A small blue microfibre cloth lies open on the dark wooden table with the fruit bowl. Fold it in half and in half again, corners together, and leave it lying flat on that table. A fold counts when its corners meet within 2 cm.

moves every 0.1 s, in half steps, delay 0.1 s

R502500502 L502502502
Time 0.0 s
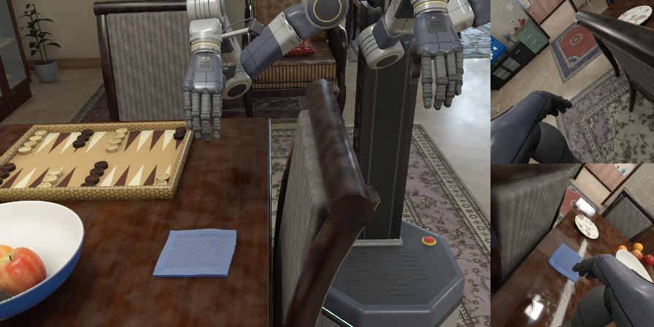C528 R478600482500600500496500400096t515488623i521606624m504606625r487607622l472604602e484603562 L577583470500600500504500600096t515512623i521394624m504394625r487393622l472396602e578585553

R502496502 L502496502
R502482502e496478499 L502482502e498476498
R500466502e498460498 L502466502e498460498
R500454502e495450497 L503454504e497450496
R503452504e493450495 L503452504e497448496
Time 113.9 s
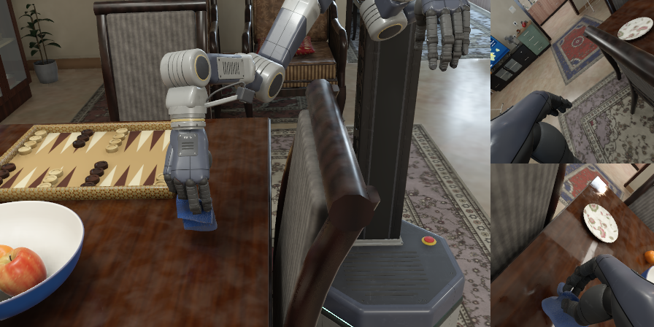C528 R473620438500598520499520402005t516537624i524557625m506557624r490543556l478542551e502590519 L578565470500600500504500600096t515512623i521394624m504394625r487393622l472396602e578567553

R502526491508500500500
R501528485496500501500
R502528481482500500500
R504526479463500499500
R502520477449500500500
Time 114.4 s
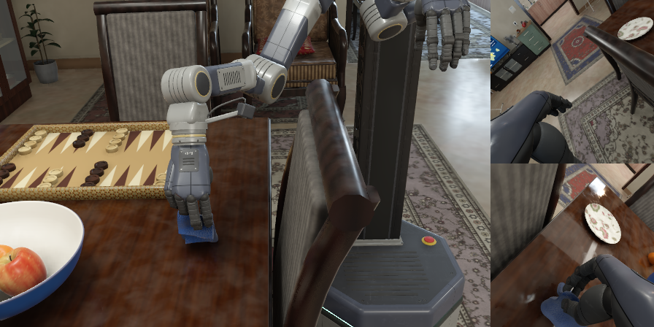C528 R473627434500599514499514401005t516537624i524557625m506557624r490543556l478542551e504591518 L578566470500600500504500600096t515512623i521394624m504394625r487393622l472396602e578567553

R502518477443500501500
R502518477447500501500
R501522484465500501500
R498528492486500501500
R501528496504500501500
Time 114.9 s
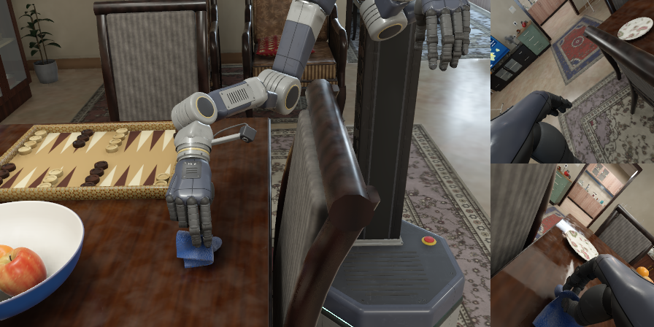C528 R473633426500596472500472404005t516538624i524558625m507558625r490543556l478542551e513603529 L578565470500600500504500600096t515512623i521394624m504394625r487393622l472396602e578567553

R503526495518500500500
R504520489527500501500
R502512487529500500500
R501504494518500500500
hold
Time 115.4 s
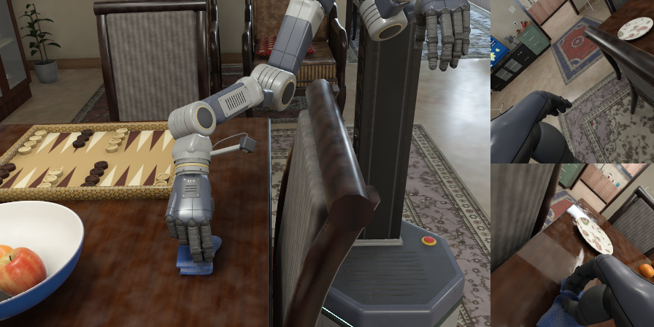C528 R473638424500600491500491400005t516538624i524558625m506558625r490543556l478542551e509597522 L578565470500600500504500600096t515512623i521394624m504394625r487393622l472396602e578567553

hold
hold
R502502500508502500500
R502504498516502501500t500506498i499498499m500499499r500499502l500499501
R502504500512500500500t499493500i499507500m500508501r500499504l501498505
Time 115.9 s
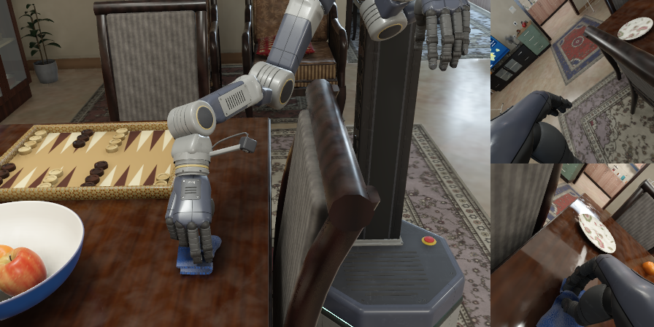C528 R473638424500600498499498400006t516537624i524558625m506558624r490543556l478542551e508594519 L578565470500600500504500600096t515512623i521394624m504394625r487393622l472396602e578567553

Rt499485500i500513500m500514501r500498508l501498507
Rt499484501i500514500m500514501r500499505l501498506
R500500502t499486500i500511500m500512500l500499504
Rt499490500i500507500m500508500r500500502
Ri500504500
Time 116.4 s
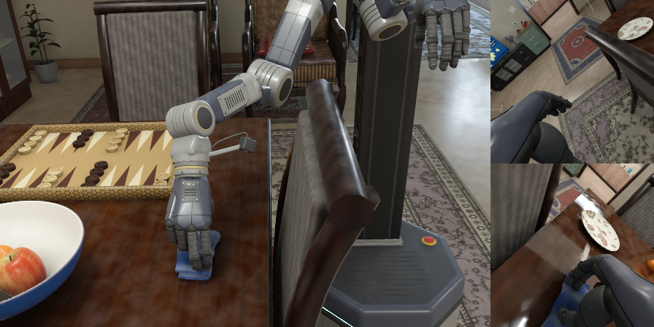C528 R473638425500600500499500400038t515521624i524574625m506573625r490541563l478539558e507593518 L578565470500600500504500600096t515512623i521394624m504394625r487393622l472396602e578567553

Rr500500502l501500501
R502498500t500505500i499500500m499500500r500499501l501500500
R502486500t501508500i500498500m500498500r500499499l501501498
R501474504t501508500r500500497
R496466513496506501500l500500497e493506516
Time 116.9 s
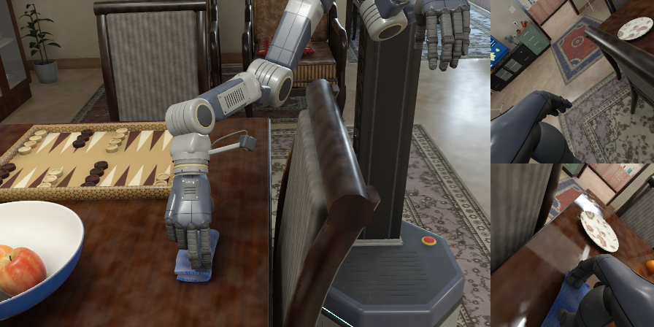C528 R473636424500600500499500400037t515522624i523575625m506575625r490540564l479539558e507593518 L578565470500600500504500600096t515512623i521394624m504394625r487393622l472396602e578567553

R495470524490512500500i500499500m500499500r500501498l500500498
R492480532488516500500t500496500i500498500m500498500r500499504l500499503
R489490535488518500500r500500502l500500502
R492498522492514502500r500500502
Rr500500501l500500501
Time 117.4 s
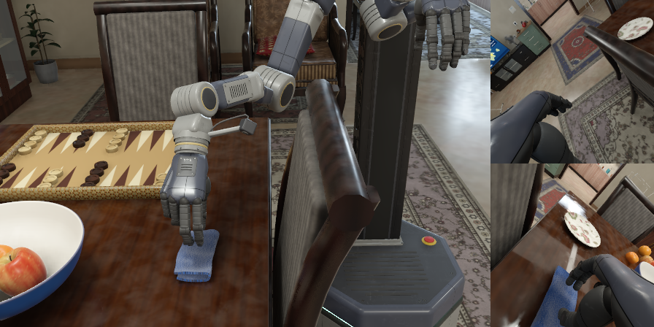C528 R470630431499600491485491402036t515521624i524572625m506572625r490541564l478539558e510601527 L578565470500600500504500600096t515512623i521394624m504394625r487393622l472396602e578567553

R502500500498500500500
hold
hold
R491508494512496500500t500503500i500497500m500497500
R480518484520494498500t500502500i500499500m500499500l501500499
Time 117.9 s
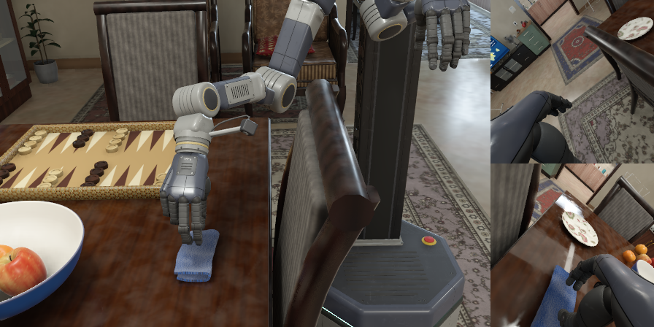C528 R469631430499600494486494401035t515521624i524572625m506572625r490540566l478539560e508599525 L578565470500600500504500600096t515512623i521394624m504394625r487393622l472396602e578567553

R482522483516494499500t500502500r500500498
R492528491510496498500t499500500r500500501l501500500
R498526498506500499500t500501500i500499500m500499500r500500499l500500499
R500522502i500498500m500498500r500500501l500500501
R500512502t500502500i500499500m500499500l500501500
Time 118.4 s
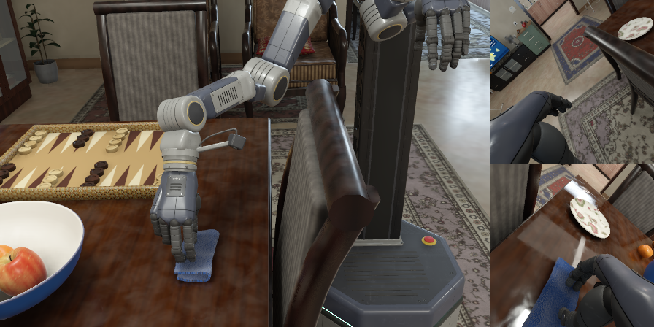C528 R466638428501600503489503401032t515523624i524570625m506570625r490540565l479539559e505593519 L578565470500600500504500600096t515512623i521394624m504394625r487393622l472396602e578567553

Ri500499500m500499500l500500501
Rl500500499
Rt500501500r500500498
R502502502500498500500l500500498
R502502500500496500500t500502500r500501498
R500502498500494500500r500501498
R500502498500492500500i500499500l501501499
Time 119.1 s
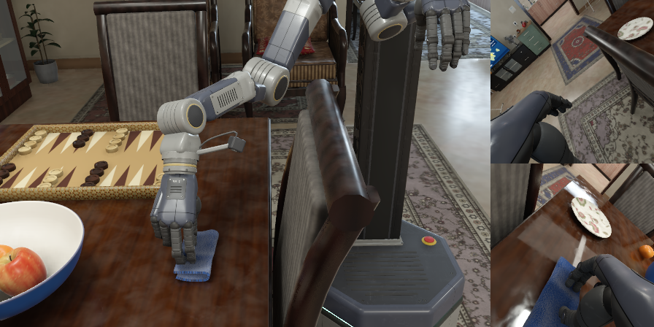C528 R466638428501600503491503400029t515525624i524569625m506569624r490541564l478539557e505592519 L578565470500600500504500600096t515512623i521394624m504394625r487393622l472396602e578567553

R500502498500492500500m500499500
R502502498500494502500
R502502498500494502500t500501500
hold
Ri500500501
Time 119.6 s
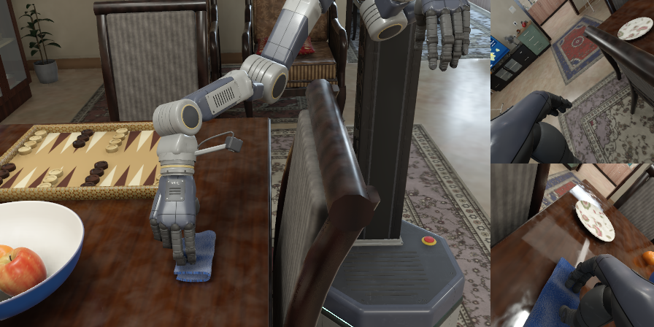C528 R466638427500600503497503400026t515526624i523568625m506567624r490541562l479540557e504590517 L578565470500600500504500600096t515512623i521394624m504394625r487393622l472396602e578567553

Rt500501500
Rt500502500m500500501
R500500502i500500499
R501488504t500499500i500502500m500502501r500499501
R502478508498500500500t500494500i500506500m500506500r500500502l500500502
R502480520494500499500t499491500i500508500m500508500r500499503l500499503
R502484532492498500500t500492500r500500502
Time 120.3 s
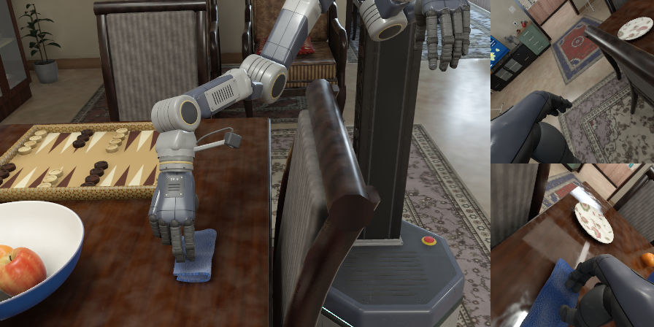C528 R466635428500600502497502400031t515524624i523571625m506571625r490541564l479540558e504592520 L578566470500600500504500600096t515512623i521394624m504394625r487393622l472396602e578567553

R501490545490496500500r500500502
R500498549490494500500t500498500r500500501
R499502547494494499500m500501500
R498500539496494499500
R500500522
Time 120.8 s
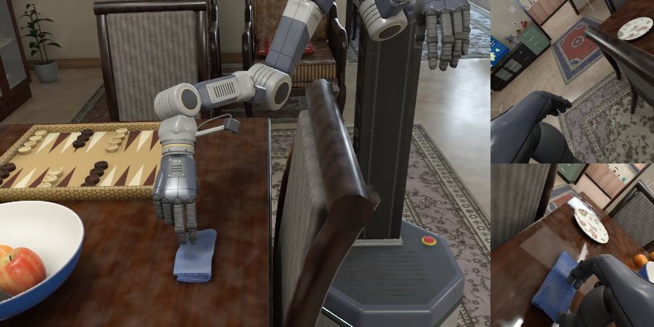C528 R466634438500600495501495400042t515518624i523575625m506575625r490540566l479539560e507600529 L578565470500600500504500600096t515512623i521394624m504394625r487393622l472396602e578567553

hold
hold
hold
R502510502498504500500
R503520504498506500500
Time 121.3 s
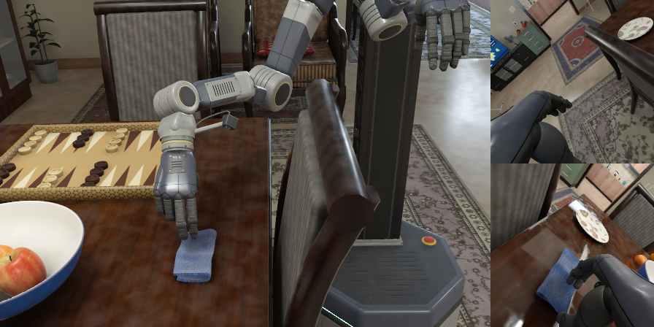C528 R466634441500600493502493400043t515518624i523575625m506576625r490540566l479539560e508601531 L578565470500600500504500600096t515512623i521394624m504394625r487393622l472396602e578567553

R502524502498506500500
R502522502498506500500
R502514502
hold
hold
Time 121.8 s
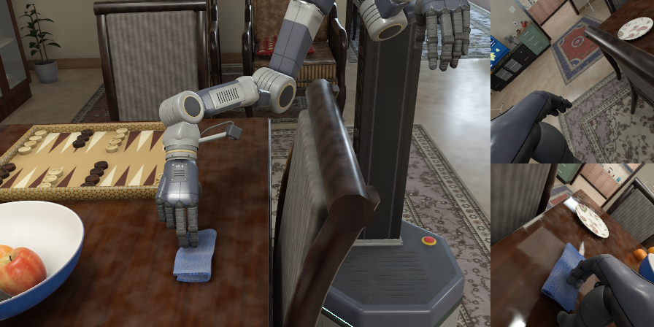C528 R466639441500600492498492400043t515518624i523575625m506576625r490540566l479539560e510603532 L578565470500600500504500600096t515512623i521394624m504394625r487393622l472396602e578567553

R500502500498498500500t500504500i500497500m500496500
R500502498498496500500t500505500i500496500
R499500496498494500500t500505500m500496500
R500500498498494500500t500502500i500500501m500499500
R500502498498496500500t500505499i500498500m500498500r500500497l500500498
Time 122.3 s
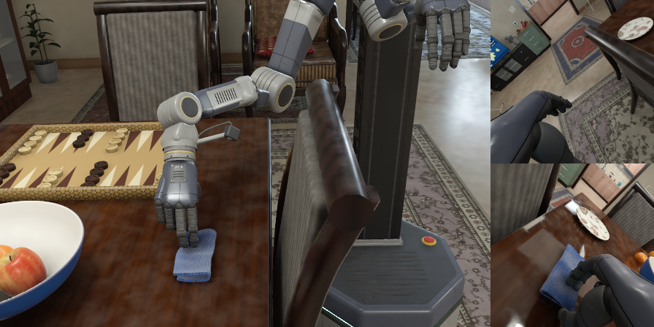C528 R466639440500600490501490400034t515523624i523572625m506572625r490540566l479539560e509602531 L578565470500600500504500600096t515512623i521394624m504394625r487393622l472396602e578567553

Rt500505499m500498500
R502500500500498500500i500497499r500500497l501500497
Rt500503500m500498500r500500497
Ri500498500r500500497l501501497
hold
Rm500499500r500501498l500501499
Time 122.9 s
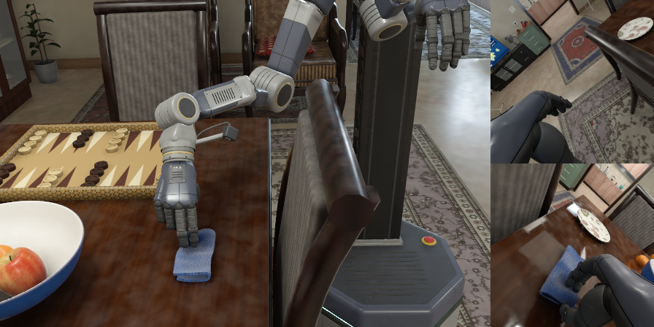C528 R465639440500599490503490401026t515528624i524569625m506569625r490540561l479540555e508602531 L578565470500600500504500600096t515512623i521394624m504394625r487393622l472396602e578567553

Rt500499500r500501500
R502502502498500500500l500500501
R501500504490500500500t500498500r499500502l500500502
R501498506479500498500r499500502
R502496508471500498500r500500502l500499502
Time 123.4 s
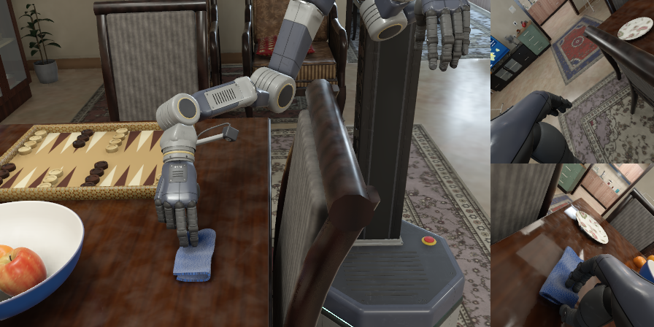C528 R465639440500599484503484401026t515527624i523568625m506568625r490541562l479540556e509602532 L578565470500600500504500600096t515512623i521394624m504394625r487393622l472396602e578567553

R502496510465500499500r500500502
R502496508465500501500
R500498508471500500500i500501500l500500501
R499500506484500499500t500499500r500500501
hold
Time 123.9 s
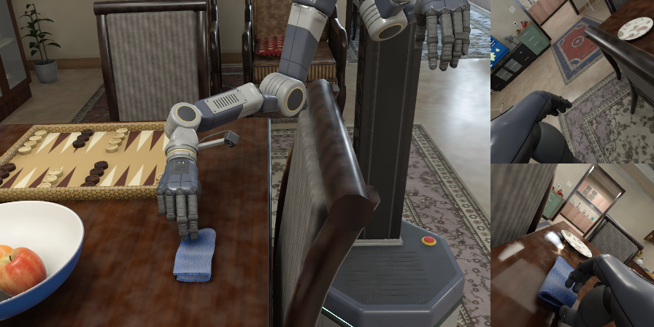C528 R465637441501590457503457410027t515526624i524569625m506568625r490541564l478539558e516608538 L578565470500600500504500600096t515512623i521394624m504394625r487393622l472396602e578567553

R502500500m500501500
Rt500497501i500501501m500502501r500500502l501500501
R502498500t500497501
R502490498506504501500t500497501i500501500
R502486498510506500500
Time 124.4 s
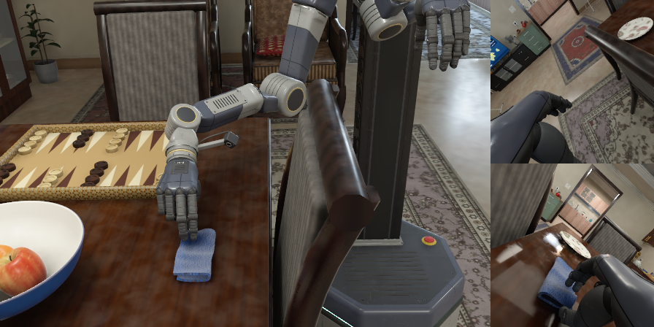C528 R465637440501590457503457410031t515524624i524570626m506570626r490541566l479539559e516608539 L578565470500600500504500600096t515512623i521394624m504394625r487393622l472396602e578567553

hold
hold
R503508473535496501500i500501500m500501500
R501516447570492502500t500497500i500504500m500504500
R500508457556496503500
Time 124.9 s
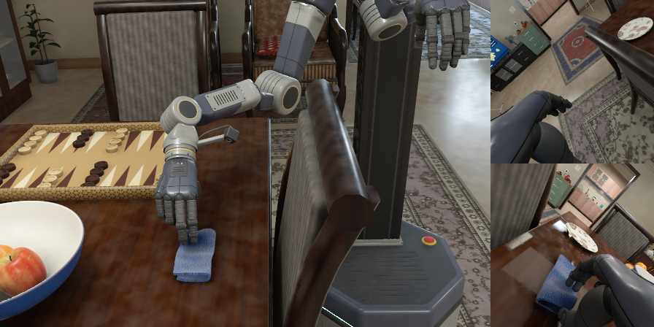C528 R466637436501598478503478403033t515523625i524571625m506571626r490541566l479539559e513605535 L578565470500600500504500600096t515512623i521394624m504394625r487393622l472396602e578567553

R501502484523498502500
hold
Rm500501500
hold
hold
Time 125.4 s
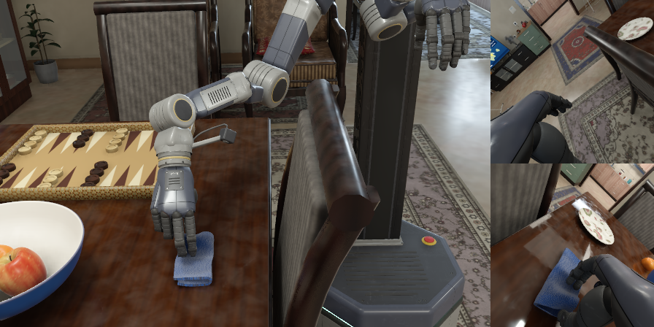C528 R465638433501600496505496400039t515520625i524574625m506574626r490541566l479539559e505596524 L578565470500600500504500600096t515512623i521394624m504394625r487393622l472396602e578567553

hold
hold
R502502502494498501500
R500504502488498500500
hold
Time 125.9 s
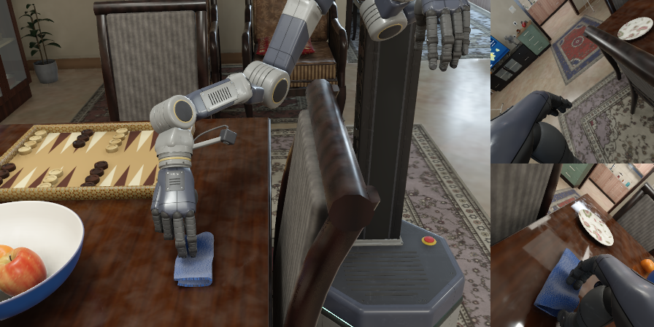C528 R465638433500600492506492401039t515520625i524574625m506574625r490541566l479539559e506597525 L578565470500600500504500600096t515512623i521394624m504394625r487393622l472396602e578567553

hold
Rt500499500
hold
hold
R502502500500498500500t500495499i500504500m500505500
R504502497500496500500t500494499m500506500
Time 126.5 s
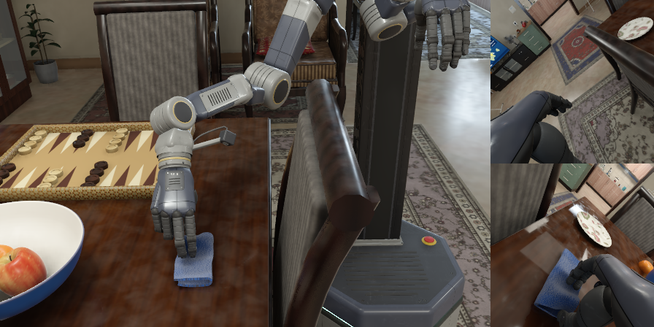C528 R465638433501600491506491401040t515519625i524574625m506574625r490541566l479539559e506597525 L578565470500600500504500600096t515512623i521394624m504394625r487393622l472396602e578567553

R504500497t500494499
R504500497502498500500t500496500m500503500
R502500498
R502500498500498502500t500501501
hold
